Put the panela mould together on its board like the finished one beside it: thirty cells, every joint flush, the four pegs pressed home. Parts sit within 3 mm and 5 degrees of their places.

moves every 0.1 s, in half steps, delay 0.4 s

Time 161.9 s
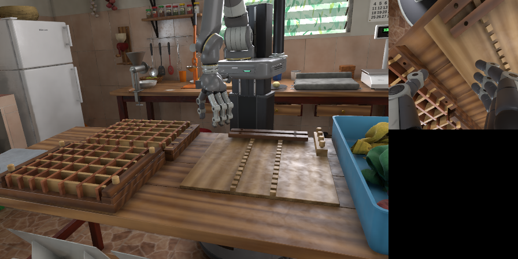C518 R517573516499600500549500413102t500432676i530555678m500556678r470556678e536416558

R601504530501542498500t500511500i500488500m500488500r500488500
R599504532499540497500t500512500i500495500m500495500r500495500
R598506531498540499500t500512500i500495500m500495500r500495500
R593510530500538500500t500512500m500496500r500497500
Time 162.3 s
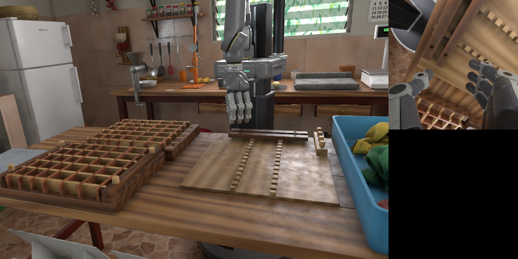C518 R540574519499600500515500401075t500443676i530541678m500542678r470541678e551414559

R571530524501530498500t500512500
R543548515501518498500t500503500i500498500r500498500
R520548506501508498500t500509498i500494499m500494499r500494499
R506538502t500502500i500499500m500499500r500499500
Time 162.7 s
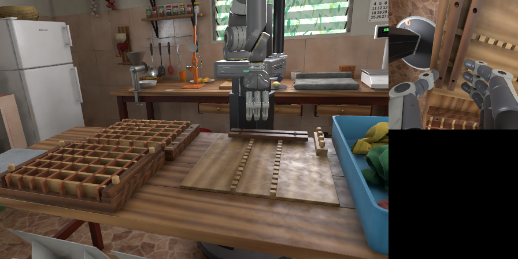C518 R562575526500600499483499401053t500456676i530531678m500532678r470531678e565413562

R500520500t500510498i500497499m500496499r500496499
R500506500t500501500i500503500m500503500r500503500
R500500500
Rt500498501i500503501
